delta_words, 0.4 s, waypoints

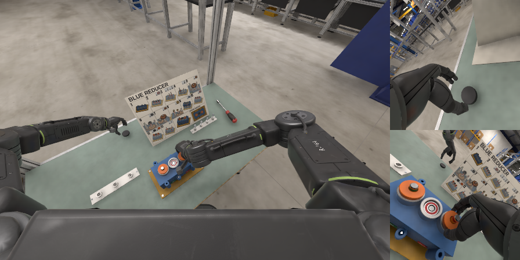R -55 567 239, -1 100 -1, -59 0 81, 40, tips 13 13 104, 20 66 106, 5 65 105, -8 36 47, -18 35 43. L -430 632 433, 0 100 0, -16 0 -99, 56, tips 13 -5 104, 20 -73 105, 5 -73 105, -8 -34 55, -18 -33 50. Base. Head 0 56. Camera 1549, 0 83 56, 100 0 0

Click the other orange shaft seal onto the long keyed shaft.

R up 8 tipaway 0 open 8t500496500i500504500m500506500r500500501l500500501 L down 1 close 1t500500500i500500500m500500500r500500500l500500500 B500500500 E499500
